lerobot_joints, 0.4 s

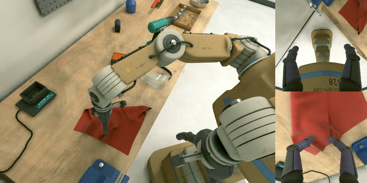R joints 101 10 -119 44 -74 23 33, 543 -261 45, 8 0 -100, -4 100 -1, 38, tips 0 -28 146, 0 27 147. L joints 148 -14 -117 74 -63 64 -90, 347 4 277, 0 0 -100, 0 -100 0, 126, tips 0 75 146, 0 -74 147. Torso joints 502. Camera 536 38 709, -22 -52 -82, -96 27 9
{"right_j1.pos": 101.1, "right_j2.pos": 10.3, "right_j3.pos": -119.0, "right_j4.pos": 44.1, "right_j5.pos": -73.6, "right_j6.pos": 23.3, "right_j7.pos": 33.4, "right_grip.pos": 30, "right_thumb_x.pos": 0.0, "right_thumb_y.pos": -27.6, "right_thumb_z.pos": 145.7, "right_index_x.pos": 0.0, "right_index_y.pos": 26.7, "right_index_z.pos": 146.5, "left_j1.pos": 147.8, "left_j2.pos": -14.3, "left_j3.pos": -117.3, "left_j4.pos": 74.1, "left_j5.pos": -63.4, "left_j6.pos": 63.7, "left_j7.pos": -89.8, "left_grip.pos": 100, "left_thumb_x.pos": 0.0, "left_thumb_y.pos": 74.6, "left_thumb_z.pos": 146.0, "left_index_x.pos": 0.0, "left_index_y.pos": -74.1, "left_index_z.pos": 146.5, "t1.pos": 501.5}

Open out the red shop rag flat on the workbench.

{"right_j1.pos": 100.3, "right_j2.pos": 8.7, "right_j3.pos": -118.5, "right_j4.pos": 41.9, "right_j5.pos": -75.0, "right_j6.pos": 22.1, "right_j7.pos": 49.7, "right_grip.pos": 30, "right_thumb_x.pos": 0.0, "right_thumb_y.pos": -27.6, "right_thumb_z.pos": 145.8, "right_index_x.pos": 0.0, "right_index_y.pos": 27.0, "right_index_z.pos": 146.7, "left_j1.pos": 147.7, "left_j2.pos": -14.3, "left_j3.pos": -117.2, "left_j4.pos": 74.2, "left_j5.pos": -63.4, "left_j6.pos": 63.5, "left_j7.pos": -89.7, "left_grip.pos": 100, "left_thumb_x.pos": 0.0, "left_thumb_y.pos": 74.6, "left_thumb_z.pos": 146.0, "left_index_x.pos": 0.0, "left_index_y.pos": -74.1, "left_index_z.pos": 146.5, "t1.pos": 502.8}
